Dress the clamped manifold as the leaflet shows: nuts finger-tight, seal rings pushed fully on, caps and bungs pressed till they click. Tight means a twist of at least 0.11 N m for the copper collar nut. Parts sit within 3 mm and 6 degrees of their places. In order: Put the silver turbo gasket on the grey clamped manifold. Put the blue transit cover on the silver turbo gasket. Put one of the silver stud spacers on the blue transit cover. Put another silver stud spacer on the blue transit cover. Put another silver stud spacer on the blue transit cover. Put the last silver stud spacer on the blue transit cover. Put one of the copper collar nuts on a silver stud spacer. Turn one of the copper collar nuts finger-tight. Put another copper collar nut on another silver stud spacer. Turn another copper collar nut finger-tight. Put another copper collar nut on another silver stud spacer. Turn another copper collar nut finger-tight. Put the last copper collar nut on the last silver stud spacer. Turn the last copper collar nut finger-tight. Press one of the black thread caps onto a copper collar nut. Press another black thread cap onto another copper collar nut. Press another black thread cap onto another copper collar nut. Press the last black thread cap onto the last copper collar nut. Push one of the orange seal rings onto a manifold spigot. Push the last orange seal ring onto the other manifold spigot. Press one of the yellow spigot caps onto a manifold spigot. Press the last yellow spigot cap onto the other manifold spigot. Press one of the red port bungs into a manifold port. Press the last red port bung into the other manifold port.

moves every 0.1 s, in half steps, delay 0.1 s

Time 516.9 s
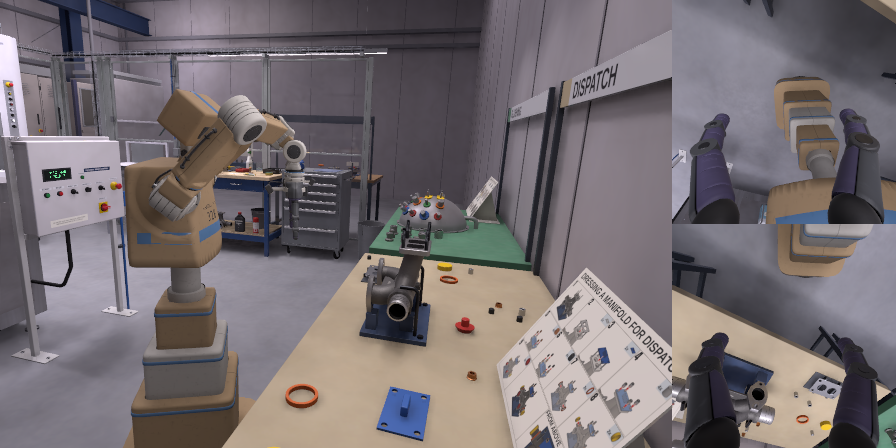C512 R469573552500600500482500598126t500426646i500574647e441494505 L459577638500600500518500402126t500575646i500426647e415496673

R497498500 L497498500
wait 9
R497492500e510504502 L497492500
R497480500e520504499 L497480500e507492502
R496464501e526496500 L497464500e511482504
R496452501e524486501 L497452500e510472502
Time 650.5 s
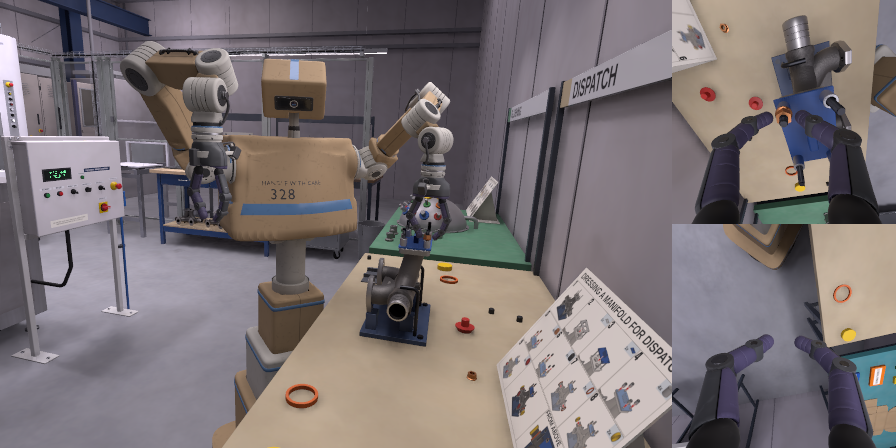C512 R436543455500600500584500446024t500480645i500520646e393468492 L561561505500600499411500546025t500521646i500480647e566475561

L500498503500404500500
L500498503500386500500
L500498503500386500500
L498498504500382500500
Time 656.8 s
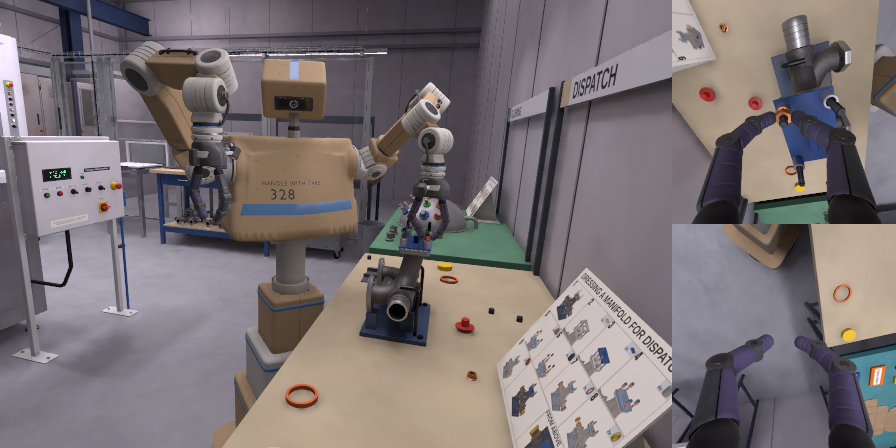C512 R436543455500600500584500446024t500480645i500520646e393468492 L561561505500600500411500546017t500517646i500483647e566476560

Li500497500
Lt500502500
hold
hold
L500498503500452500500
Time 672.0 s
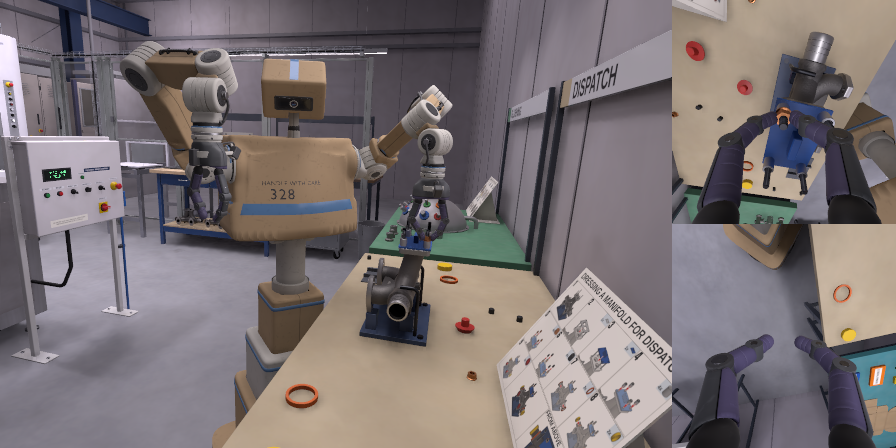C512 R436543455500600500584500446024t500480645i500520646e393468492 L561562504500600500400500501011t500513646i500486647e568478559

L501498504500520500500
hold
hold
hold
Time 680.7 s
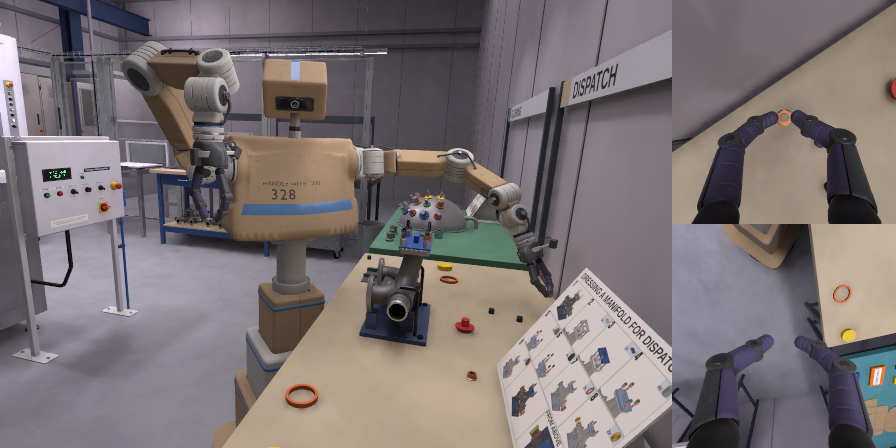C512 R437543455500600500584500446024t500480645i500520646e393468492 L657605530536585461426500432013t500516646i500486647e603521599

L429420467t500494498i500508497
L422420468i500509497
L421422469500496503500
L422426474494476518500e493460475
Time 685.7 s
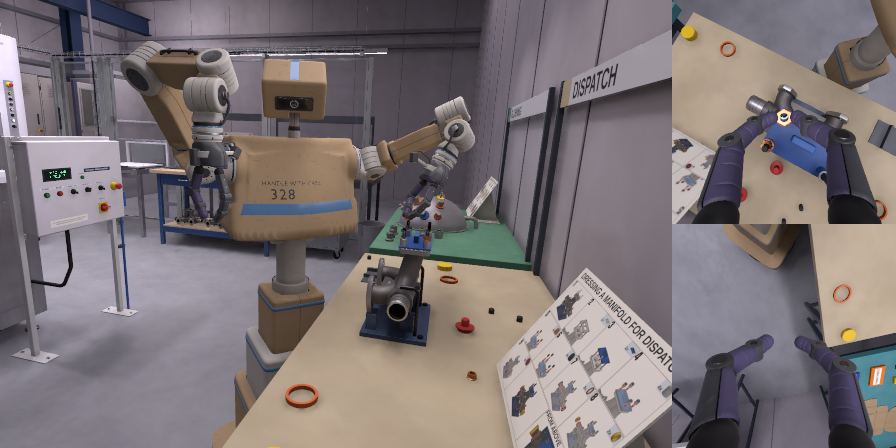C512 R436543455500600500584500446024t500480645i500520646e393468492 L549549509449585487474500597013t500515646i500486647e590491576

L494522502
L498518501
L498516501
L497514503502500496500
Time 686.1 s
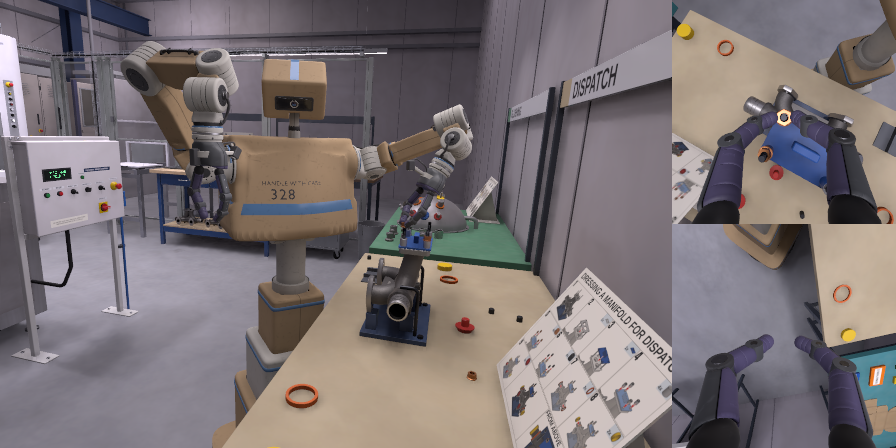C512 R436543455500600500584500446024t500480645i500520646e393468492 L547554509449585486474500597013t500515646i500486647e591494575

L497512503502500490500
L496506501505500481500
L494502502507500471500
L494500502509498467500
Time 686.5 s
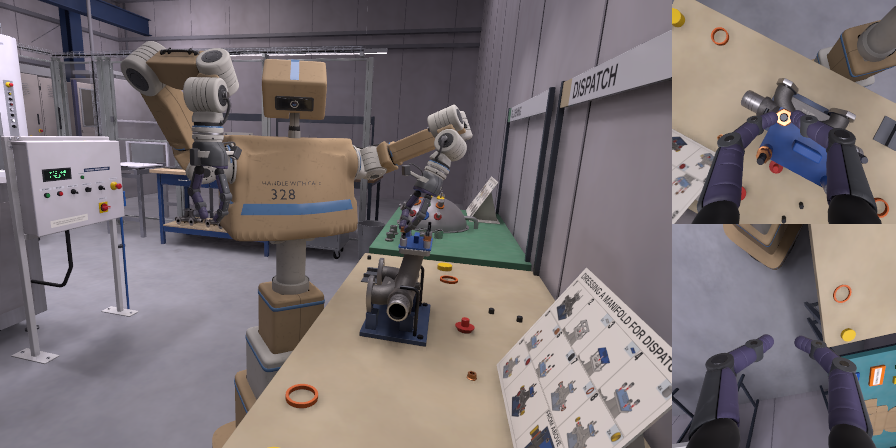C512 R437543455500600500584500446024t500480645i500520646e393468492 L547557509458590489474500597013t500515646i500485647e589493572

L494502502508498465500e450458461
L494502502509500464500
L494502502509500464500e435458458
L494502502509500467500e433460462
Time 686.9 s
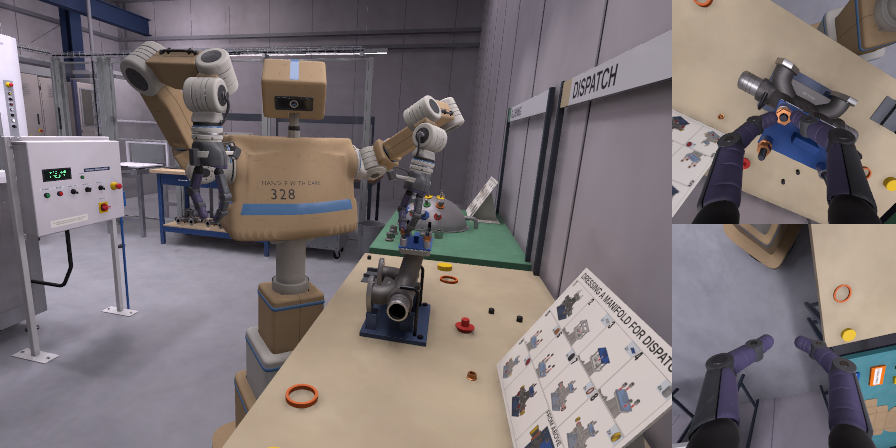C512 R436543455500600500584500446024t500480645i500520646e393468492 L547558509483598495474500596013t500515646i500485647e579485565

L496502501507500474500
L497504503504500483500
L500506503502500493500
hold
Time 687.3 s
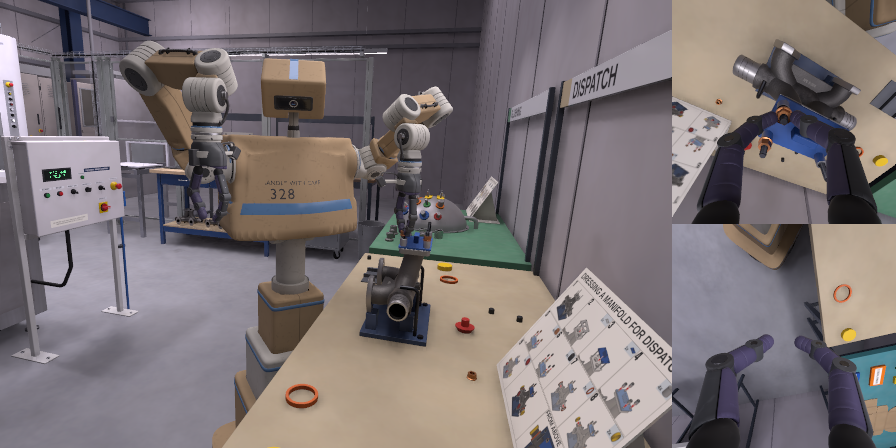C512 R436543455500600500584500446024t500480645i500520646e393468491 L546559508500600500473500596013t500515646i500485647e569479559

hold
hold
L498500504500550500500t500495498i500509497
L498500504500598500500t500494498i500510497e487486503
L498498504500614500500t500494497i500511496
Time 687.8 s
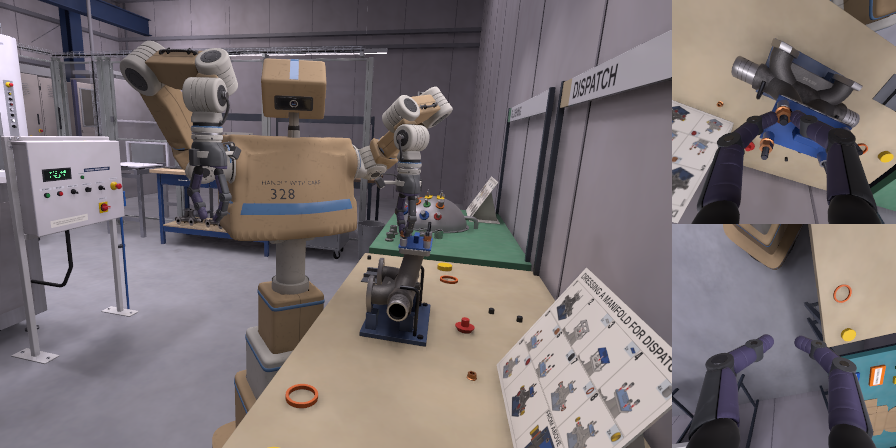C512 R436543455500600500584500446024t500480645i500520646e393468491 L546560508500600500488500599013t500515646i500485647e568479558

L498498504500618500500t500492497i500513496
L498500504500618500500t500491496i500515494e487486506
L498498504498616501500t500490496i500516493
L498498504500616500500t500488495i500518492
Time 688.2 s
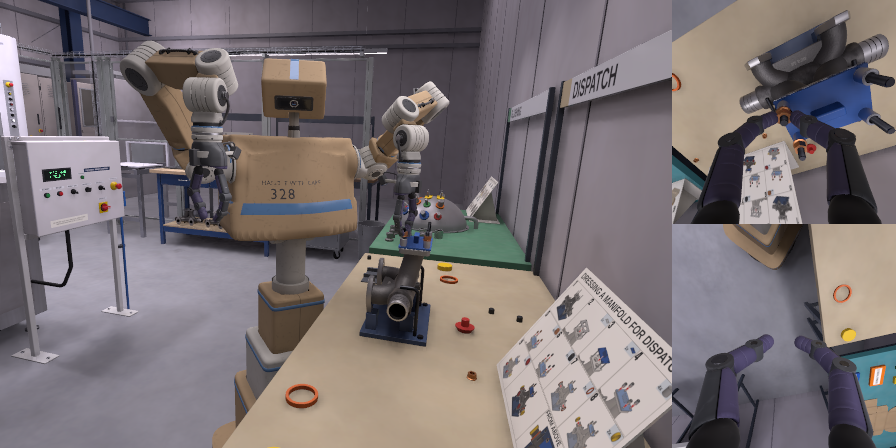C512 R436543455500600500584500446024t500480645i500520646e393468491 L546560508500600500568500573012t500515646i500486647e565475560

L498498504500618500500t500487495i500519492
L499498506500616500500
L499498506500618500500t500487494
L499498506500618500500e497502497
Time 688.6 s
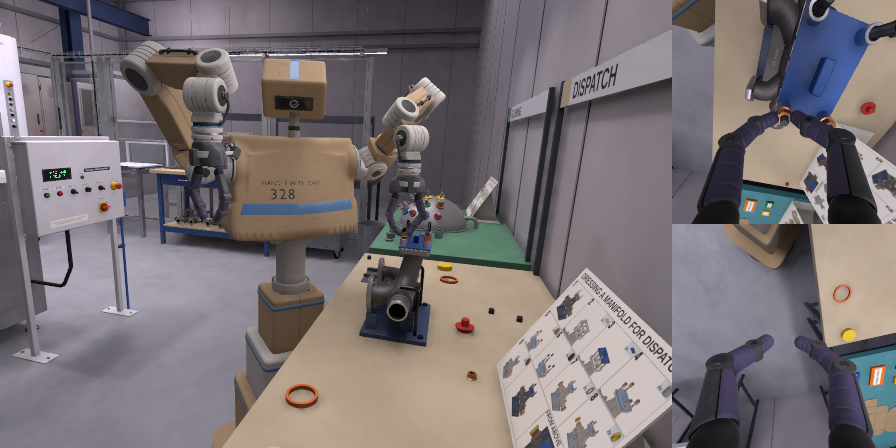C512 R436543455500600500584500446024t500480645i500520646e393468492 L546560508500600500600500496012t500515646i500487646e563472561

L499498506500614500500
L501498504500618500500e501504494
L501498504500618500500e502506493
L501498504500616500500
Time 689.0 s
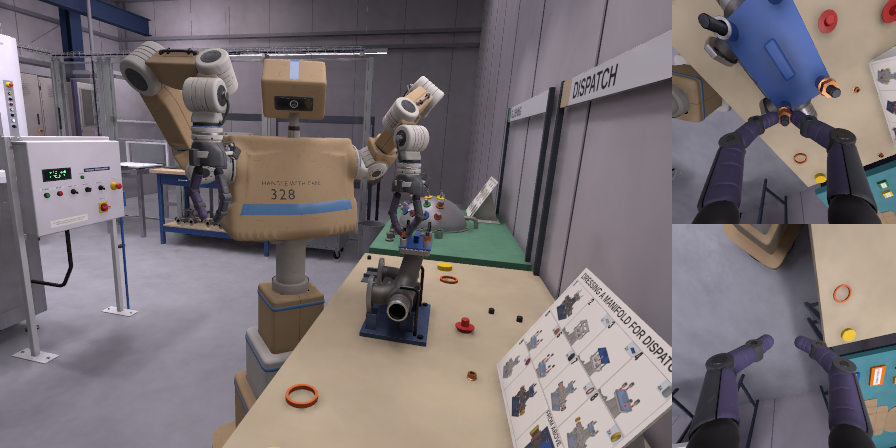C512 R436543455500600500584500446024t500480645i500520646e393468492 L546560508500600500560500420012t500515646i500487646e562472561

L501498504500618500500e501504494
L499498506500616500500
L501498504500616500500e499504496
L501498504500614500500
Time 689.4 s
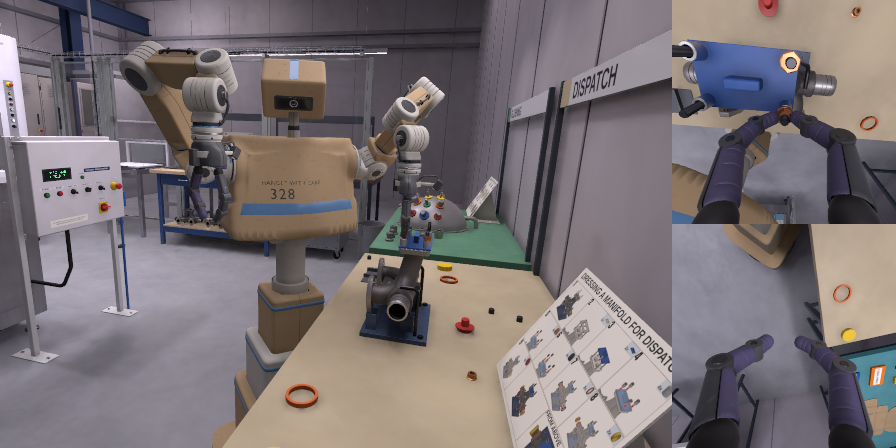C512 R436543455500600500584500446024t500480645i500520646e393468492 L546560508500600500476500403012t500515646i500487646e562472561

L500498503498616501500e500504497
L500498503500618500500e503506495
L500498503500616500500
L500498503500618500500e497500497
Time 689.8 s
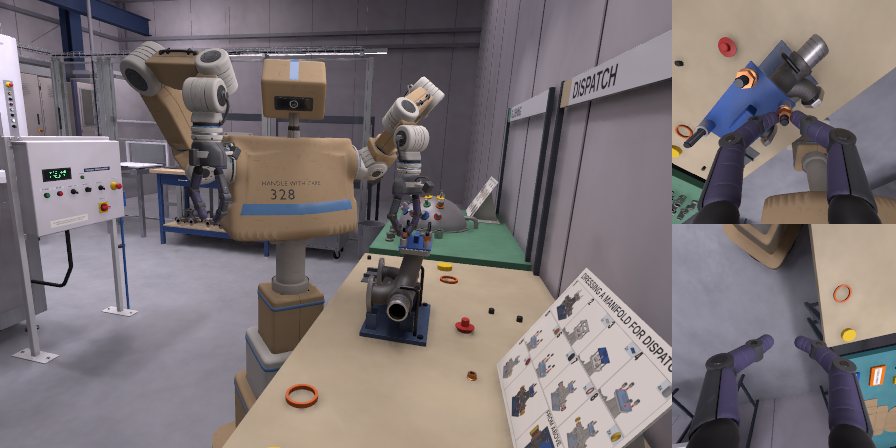C512 R436543455500600500584500446024t500480645i500520646e393468492 L547560508500600500411500455012t500515646i500487646e562472561

L498498504500616500500
L498498504500614500500e494498499
L500498503500608500500t500490496i500514494
L500498503501570502500t500497499i500505498
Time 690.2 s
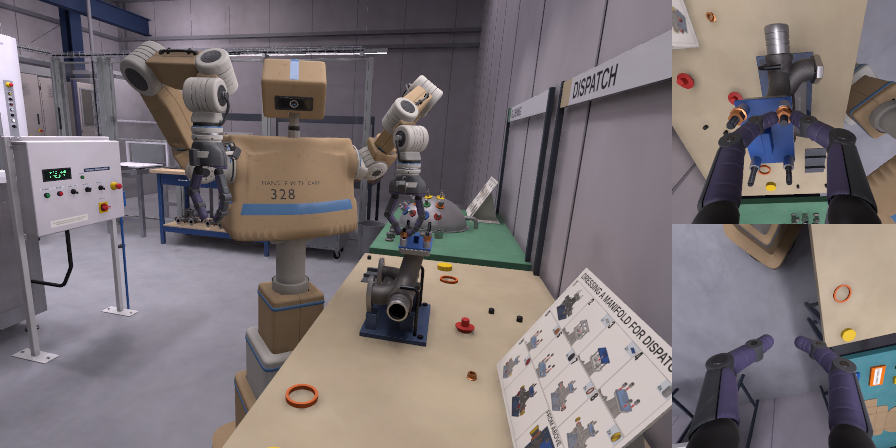C512 R436543455500600500584500446024t500480645i500520646e393468492 L546560508501600500408501539012t500514645i500486647e561471562

L501498504500524500500t500501500i500499500
Lt500504500i500498500
Lt500505500i500496500
L500498503
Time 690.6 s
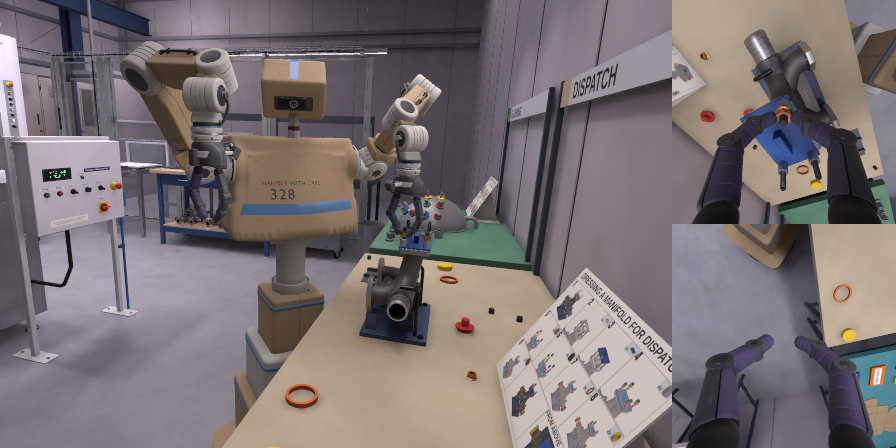C512 R436543455500600500584500446024t500480645i500520646e393468492 L546560508501600500425501566016t500516646i500484647e560470562

Lt500501500
Lt500501500i500497500
hold
hold
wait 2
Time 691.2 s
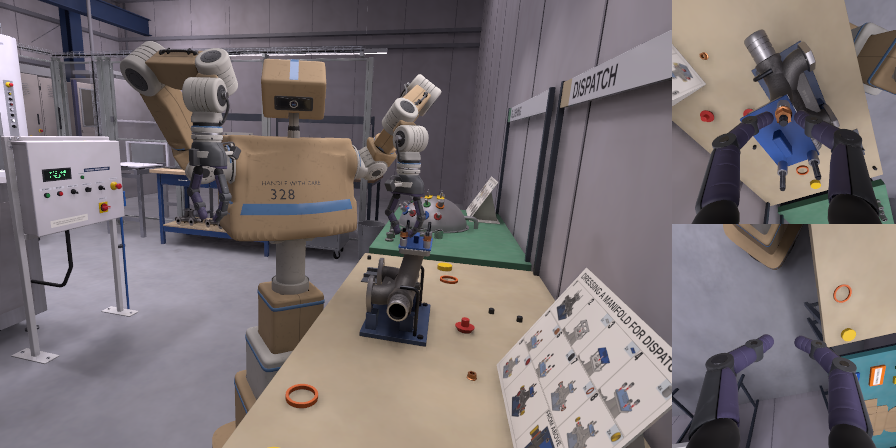C512 R436543455500600500584500446024t500480645i500520646e393468492 L546560508501600500425500566025t500520646i500479647e560470562

hold
hold
L501498504
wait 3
L501498504500452500500
L501498504498404501500
L500498503498386501500
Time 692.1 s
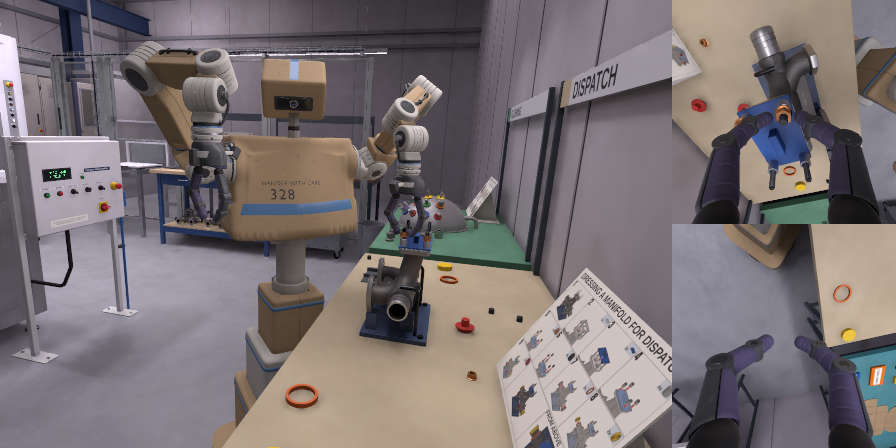C512 R436543455500600500584500446024t500480645i500520646e393468492 L547560509501600500411500546025t500520646i500479647e561471562

L500498503500382500500
L500498503500384500500
L500498503500384500500
L501498504500384500500e508514491
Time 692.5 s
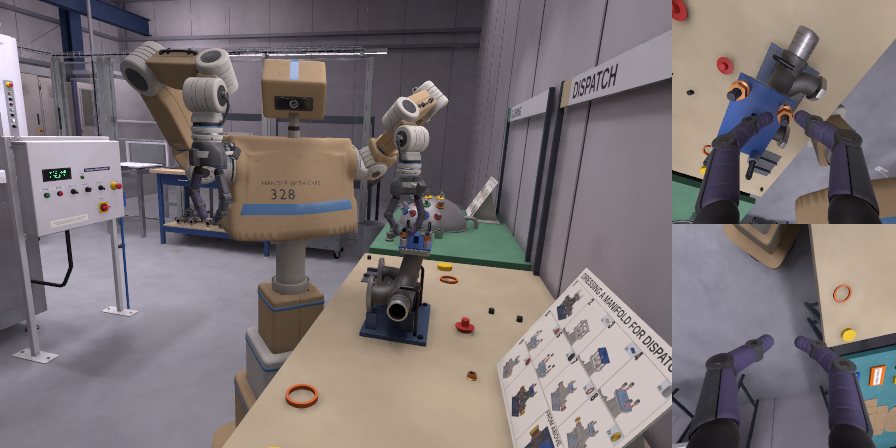C512 R436543455500600500584500446024t500480645i500520646e393468492 L547560508500600500408500461025t500520646i500479647e565475560

L499498506500384500500
L498498504500384500500
L500498503500384500500e501508492
L500498503500386500500
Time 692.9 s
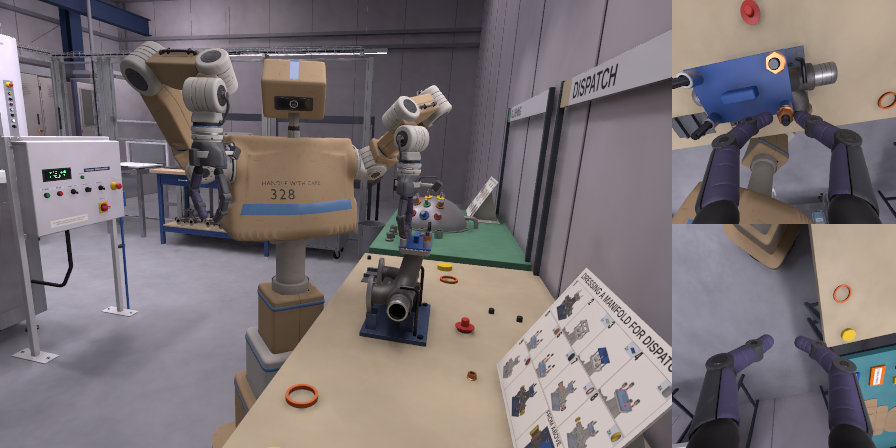C512 R436543455500600500584500446024t500480645i500520646e393468492 L547560509500600500471500404025t500520646i500479647e568478559

L498498504500386500500e496500495
L500498503500382500500e495498497
L500498503500384500500
L500498503500384500500e499504496
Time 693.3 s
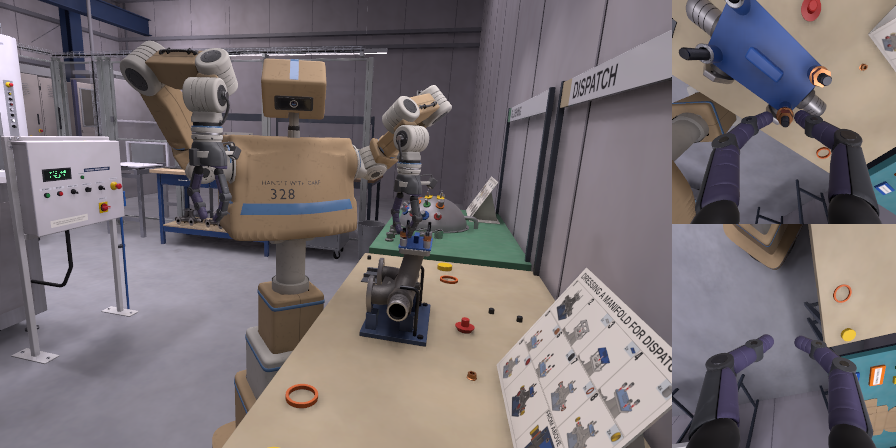C512 R436543455500600500584500446024t500480645i500520646e393468492 L546560509500600500554500416025t500520646i500479647e568478559

L500498503500384500500e495498497
L500498503500384500500e496498498
L500498503500384500500e497502497
L500498503500386500500e497502497
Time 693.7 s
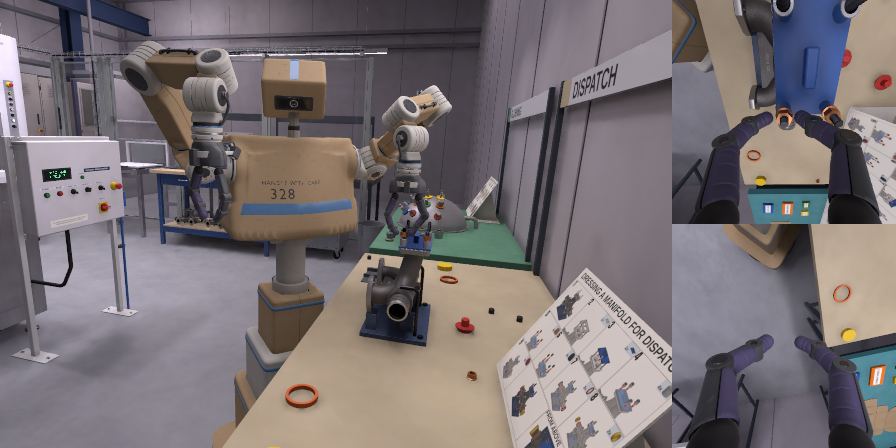C512 R436543455500600500584500446024t500480645i500520646e393468492 L546560509500600500599500488025t500520646i500479647e568478559

L500498503500384500500e499502498
L500498503500382500500e499500498
L500498503500384500500
L501498504500384500500e499502498
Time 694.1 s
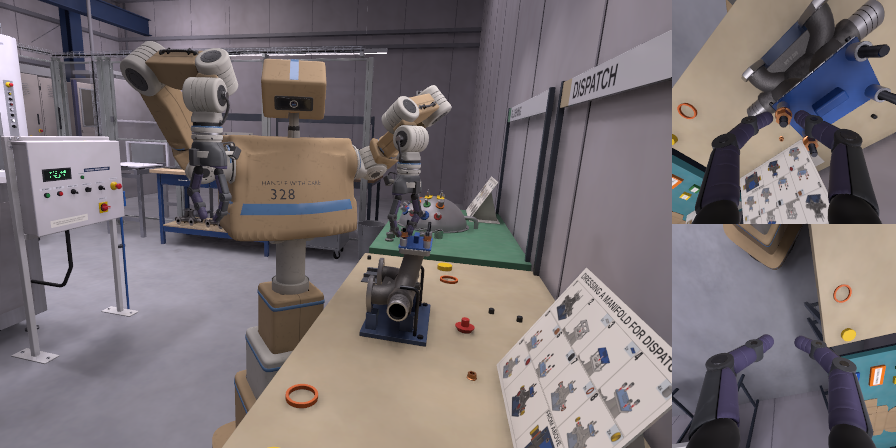C512 R436543455500600500584500446024t500480645i500520646e393468492 L546560508500600500574500568025t500520646i500479647e567478559

L501498504498390501500t500496501i500506500
L500496503498434501500
L500498503500474500500t500496500
Lt500494500i500506500
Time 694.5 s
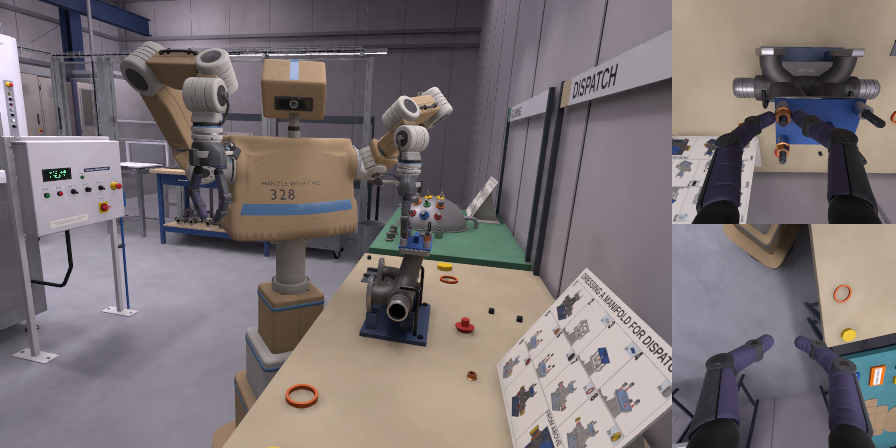C512 R436543455500600500584500446024t500480645i500520646e393468492 L546560508500600500519500598017t500517646i500483647e568479559

Lt500494500i500501500
L501498504t500499500i500503499
Lt500495497i500510496
Lt500491495i500518492
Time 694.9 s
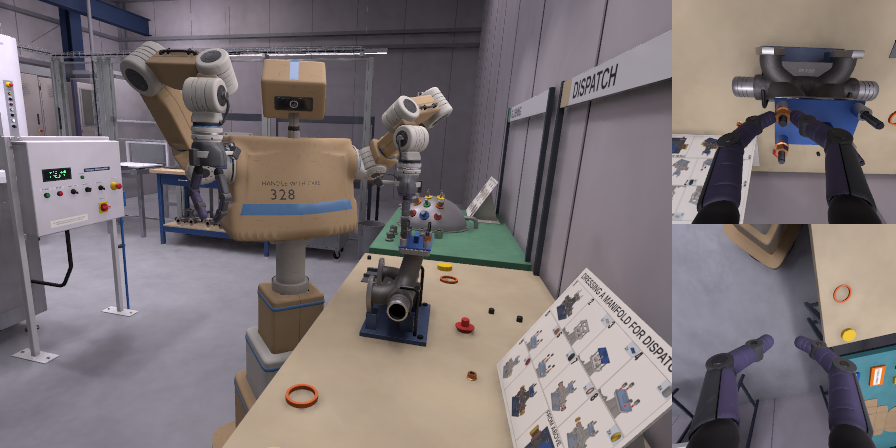C512 R436543455500600500584500446024t500480645i500520646e393468492 L546560509500600500519500598014t500515647i500484647e568479558

Lt500487494i500522490
hold
Li500520491
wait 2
L501496504500550500500e491488502
L501496504500598500500
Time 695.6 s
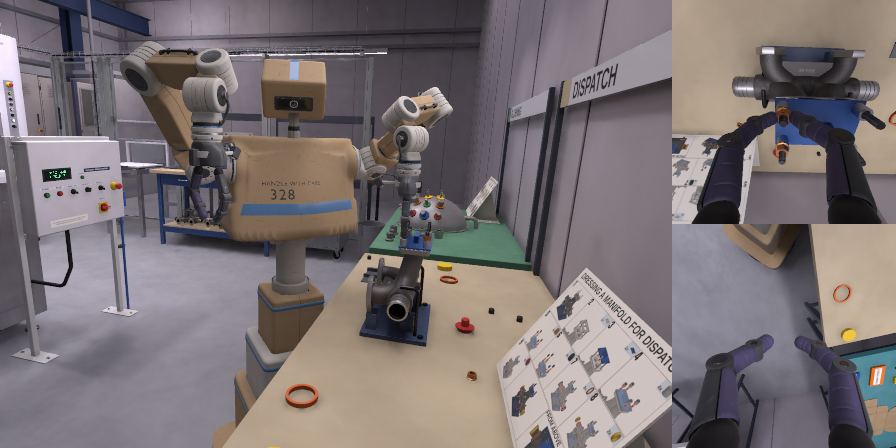C512 R436543455500600500584500446024t500480645i500520646e393468492 L546560508500600500519500598012t500514646i500486646e568479558

L500498503500612500500
L500496503500616500500e484486505
L499496506500618500500
L499496506500618500500
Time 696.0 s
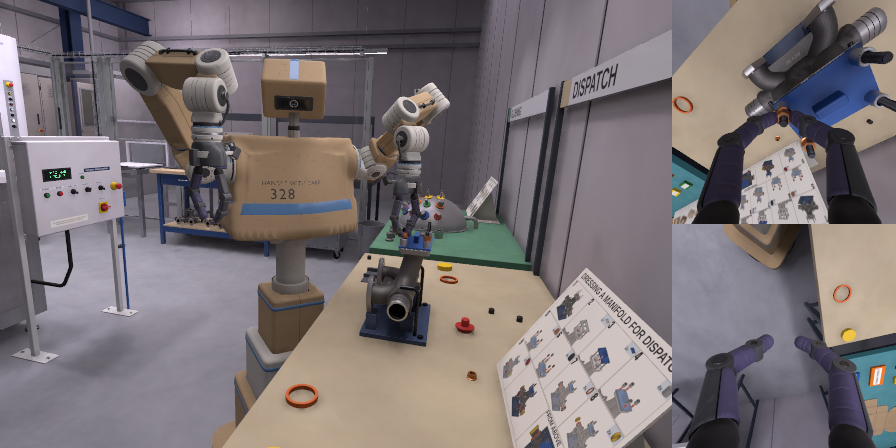C512 R436543455500600500584500446024t500480645i500520646e393468492 L546560508500600500583500556012t500514646i500486646e566476560

L499498506500614500500e483484504
L499498506500618500500
L499496506500616500500e493496498
L499496506500616500500
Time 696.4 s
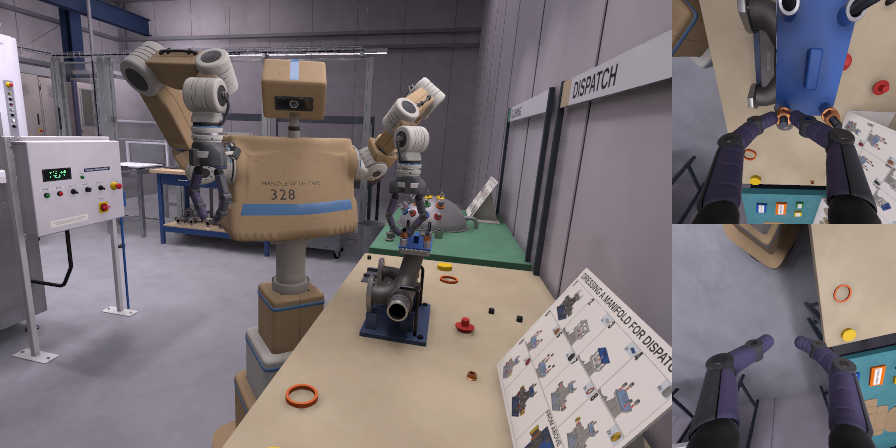C512 R436543455500600500584500446024t500480645i500520646e393468492 L547561508500600500596500471012t500514646i500486646e562472561

L499498506500618500500e499502496
L499498506500616500500e503508495
L501496504500614500500
L501496504500618500500e501504494
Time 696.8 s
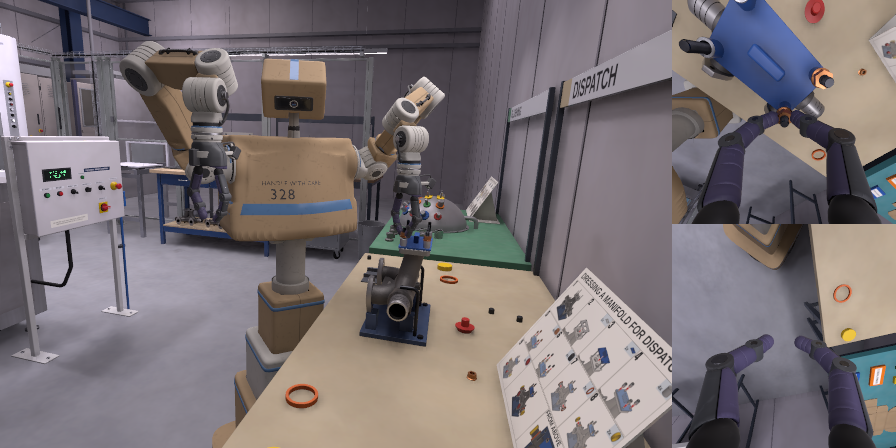C512 R436543455500600500584500446024t500480645i500520646e393468492 L546561508500600500540500408012t500515646i500487646e563472561

L499498506500616500500
L501498504500616500500e499502496
L501496504500614500500e499504496
L501498504500616500500i500518492
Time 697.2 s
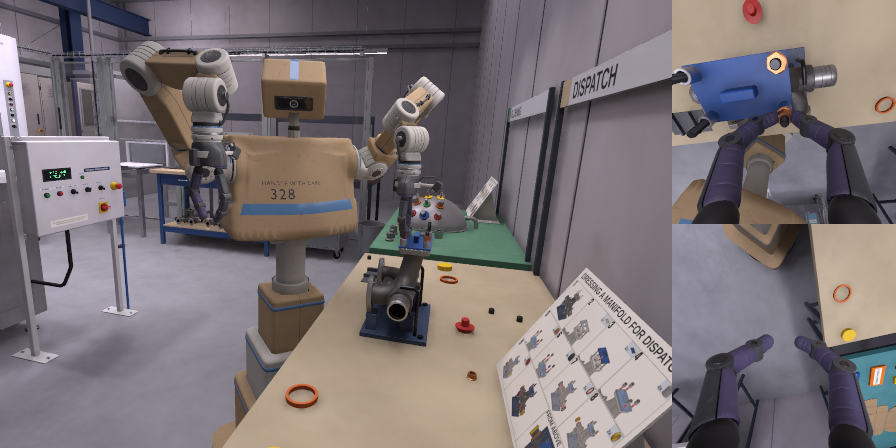C512 R436543455500600500584500446024t500480645i500520646e393468492 L547561508500600500455500411012t500515646i500487646e562472561

L501498504500616500500e501504494
L501496504500616500500
L501498504500614500500e499504496
L501498504500618500500
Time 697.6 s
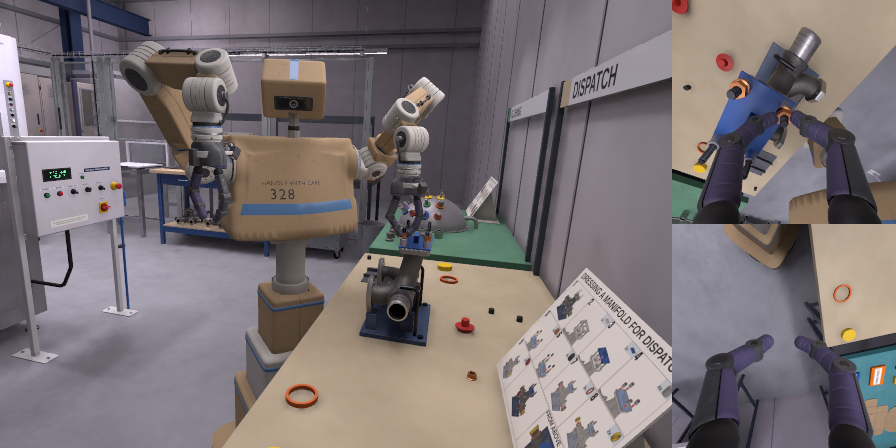C512 R436543455500600500584500446024t500480645i500520646e393468492 L547561508500600500403500476012t500515646i500487646e562472561

L501496504500618500500
L501496504500608500500t500490496i500514495
L501498504500566500500t500496499i500505499
L501498504500526500500t500501500i500499500
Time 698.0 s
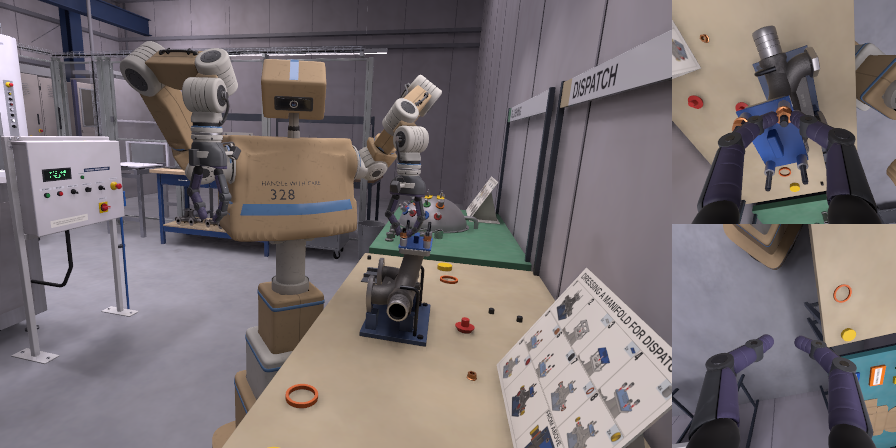C512 R436543455500600500584500446024t500480645i500520646e393468492 L546561508500600500418500558012t500515646i500486647e560470562

Lt500503500i500497500
Lt500505500i500496499
Lt500506500i500495499
Lt500504500
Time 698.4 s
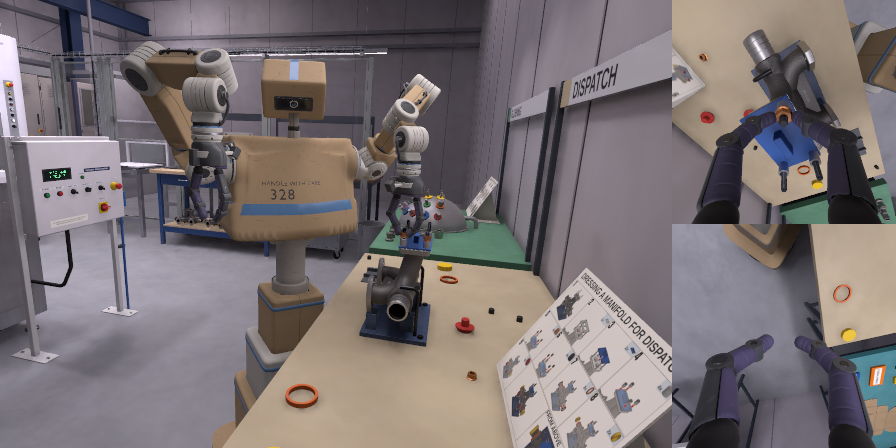C512 R436543455500600500584500446024t500480645i500520646e393468492 L547561509500600500426500567018t500518646i500483647e560470562

hold
Li500499500
hold
hold
L501496504500450500500
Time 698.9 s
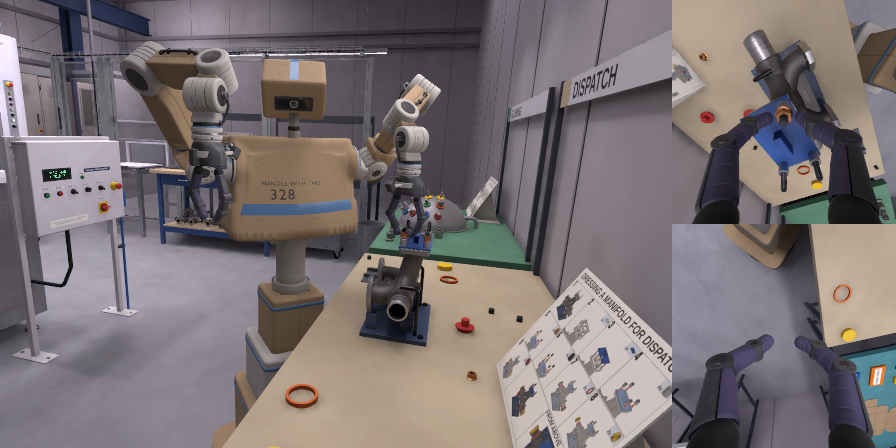C512 R436543455500600500584500446024t500480645i500520646e393468492 L547561508500600500425500567026t500521646i500479646e560470562

L501496504500402500500
L500498503500384500500
L500500503500384500500
L501498504500384500500
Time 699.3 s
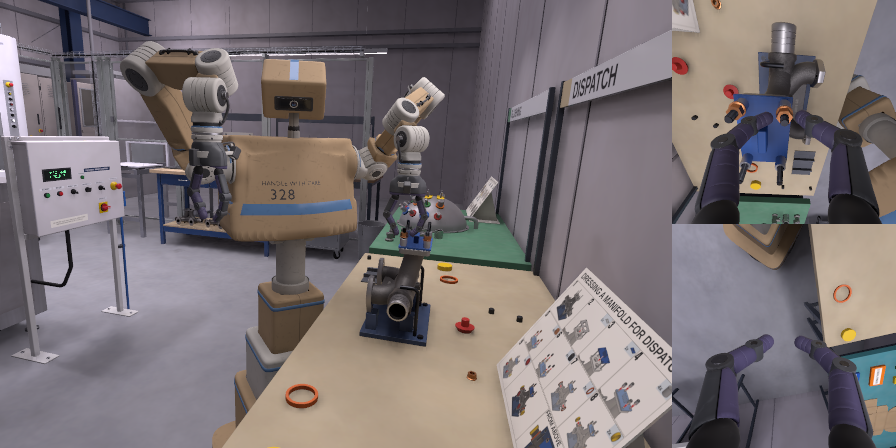C512 R436543455500600500584500446024t500480645i500520646e393468492 L547561508500600500400500504026t500521646i500479646e562472561

L501498504499386498500
L498498504499386498500
L498498504500382500500
L500498503500384500500
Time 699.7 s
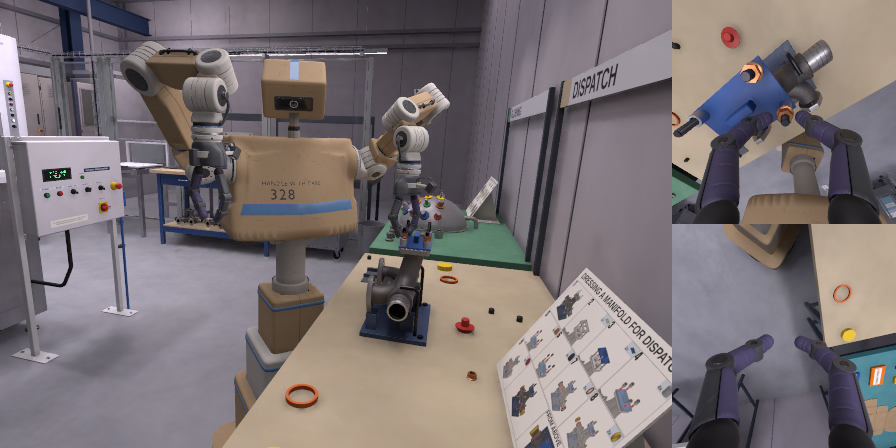C512 R436543455500600500584500446024t500480645i500520646e393468492 L547561509500600500433500426026t500521646i500479646e566476560

L500498503500386500500e504510492
L500498503500386500500e496500495
L499498506500386500500e496500495
L498498504500384500500e497500497
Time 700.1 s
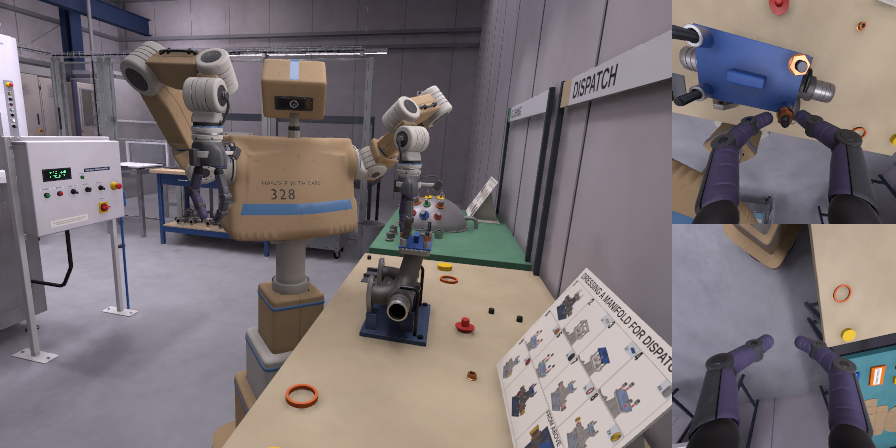C512 R436543455500600500584500446024t500480645i500520646e393468492 L547561509500600500513500401026t500521646i500479646e568478559

L500498503500384500500e496502495
L500498503500386500500e496500495
L500498503500382500500
L500498503500382500500e497502497
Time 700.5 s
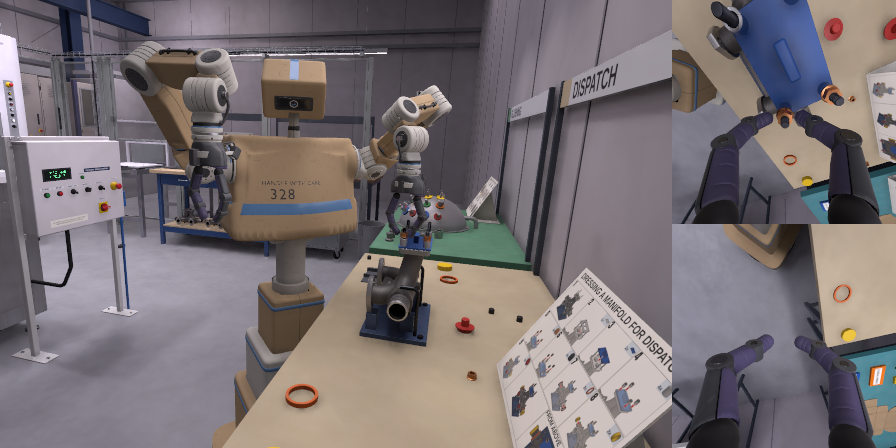C512 R436543455500600500584500446024t500480645i500520646e393468492 L546560509500600500584500445026t500521646i500479646e568478559

L500500503500382500500
L500498503500384500500e496498498
L500498503498384501500
L501496504500382500500e497498500
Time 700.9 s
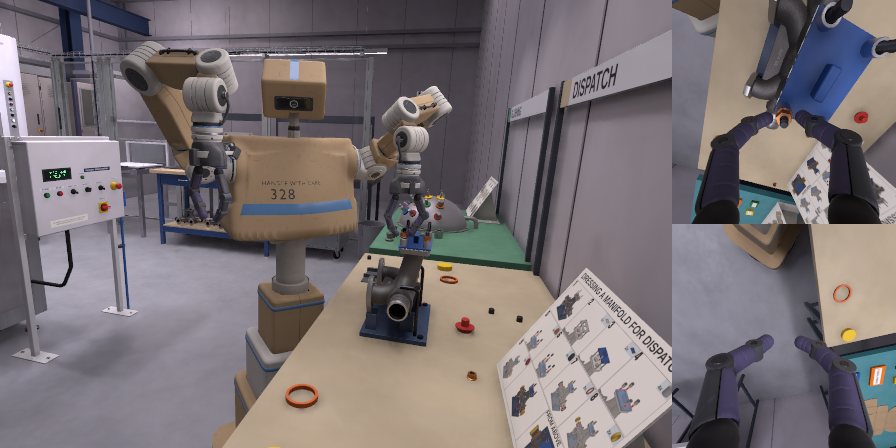C512 R436543455500600500584500446024t500480645i500520646e393468492 L546561508500600500596500529026t500521646i500479646e568478559

L501498504500382500500
L501498502500382500500e496500498
L500498503500392500500t500495500i500504500
L500496503500432500500e499500498
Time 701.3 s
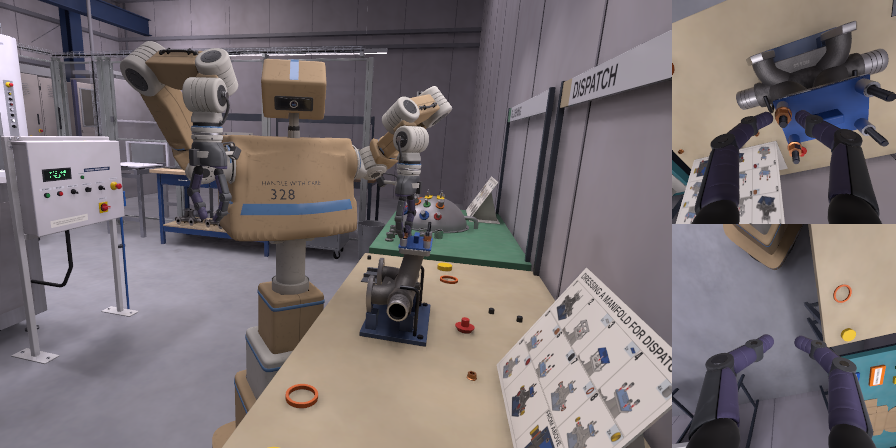C512 R436543455500600500584500446024t500480645i500520646e393468492 L547561508500600500539500592026t500521646i500479646e568478559

L500498503498476501500t500495500i500504500
Lt500495500i500504500
L501498504t500495500i500504500
Lt500499500i500504500
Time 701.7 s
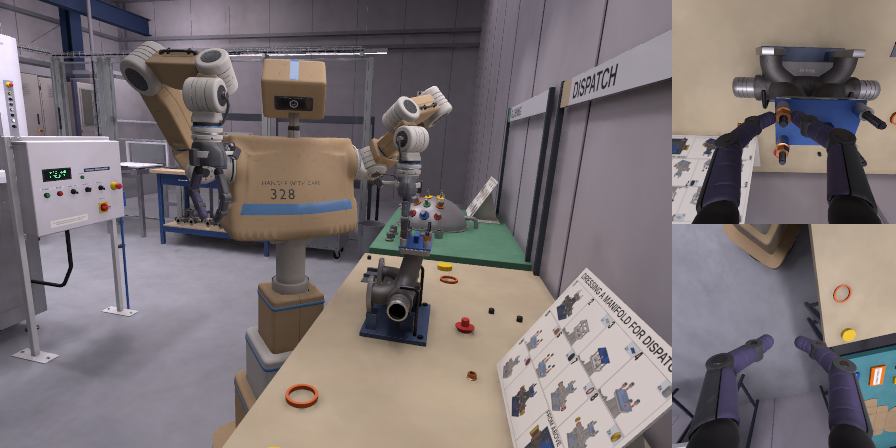C512 R436543455500600500584500446024t500480645i500520646e393468492 L546561508500600500520500598015t500515646i500484646e568478559

Lt500497498i500505498
Lt500492496i500512495
Lt500487494i500518492
Li500518492
Lt500487495
hold
Li500518492
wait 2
L500498503500548500500
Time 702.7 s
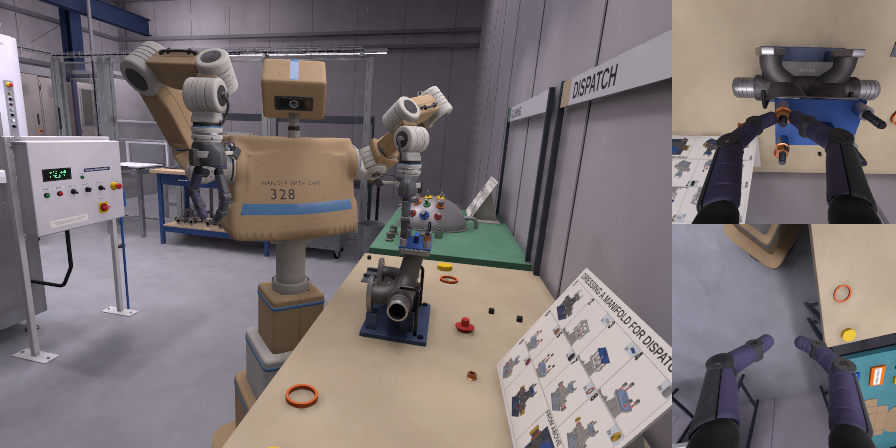C512 R436543455500600500584500446024t500480645i500520646e393468492 L547561509500600500520500598012t500513646i500485646e568478559

L500498503500598500500
L500498503500616500500e484484503
L498498504500616500500
L498498504500614500500
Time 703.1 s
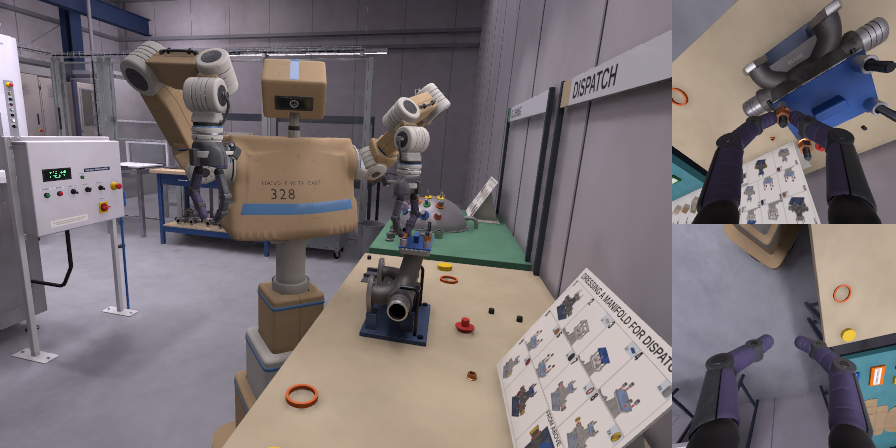C512 R436543455500600500584500446024t500480645i500520646e393468492 L547561508500600500578500563012t500513646i500485646e566476560

L498498504500616500500
L498498504500618500500e481484505
L499498506500616500500
L499498506500618500500e493496501
